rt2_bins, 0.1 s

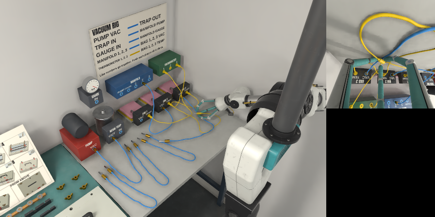R 535 -518 17, 70 19 -69, 11 93 36, 23, tips 0 -18 199, 15 10 199, -16 9 199. Base. Camera -149 555 1101, 51 -57 -64, -74 -67 0

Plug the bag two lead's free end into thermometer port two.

0 129 128 129 128 128 128 220 128 128 128 128 128 128 128 128 128 128 128 128
